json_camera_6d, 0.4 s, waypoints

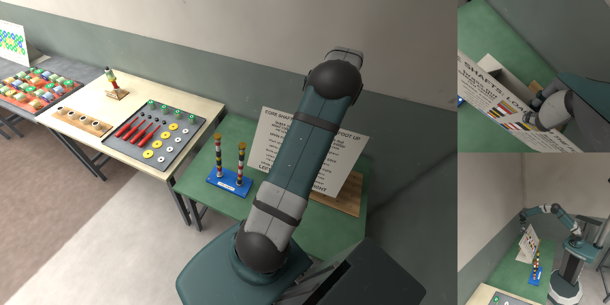R 333 -114 835, -26 92 29, 35 -19 92, 0, tips 15 37 124, 21 48 125, 3 50 124. Base. Head -36 52. Camera 1645, 0 -62 -78
{"arm": {"position": [0.333, -0.114, 0.835], "rotation": [-0.902, -0.339, 0.269, 0.346, -0.194, 0.918], "gripper": 0.000, "thumb": [0.015, 0.037, 0.124], "index": [0.021, 0.048, 0.125], "middle": [0.003, 0.050, 0.124]}, "base": [0.000, 0.000, 0.000], "head": [-0.621, 0.902]}

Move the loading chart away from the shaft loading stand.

{"arm": {"position": [0.375, -0.041, 0.778], "rotation": [-0.893, -0.355, 0.277, 0.357, -0.183, 0.916], "gripper": 0.001, "thumb": [0.019, 0.069, 0.108], "index": [0.018, 0.027, 0.113], "middle": [0.005, 0.041, 0.118]}, "base": [0.000, 0.000, 0.000], "head": [-0.620, 0.902]}
